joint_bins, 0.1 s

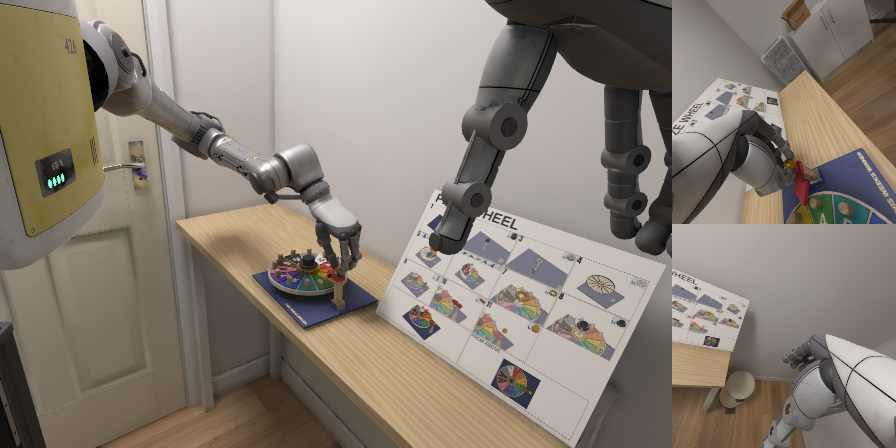R joints 46 83 -12 118 -101 91 -138, 514 -333 438, 0 0 -100, 100 0 0, 104, tips 9 -10 133, 25 112 135, 7 113 135, -11 113 131. L joints 18 63 -46 131 37 -50 14, 509 230 112, 15 4 -99, -62 78 -6, 8, tips 17 -38 134, 26 -65 135, 6 -59 134, -11 -47 60. Torso joints 823. Base. Camera 359 -525 519, 17 91 -38, 99 -16 5

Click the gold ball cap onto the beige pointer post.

128 128 128 128 128 128 128 255 128 128 128 128 128 128 128 128 128 128 128 128 128 128 128 128 128 128 128 0 128 128 128 128 128 128 128 128 128 128 128 128 128 128 128 128
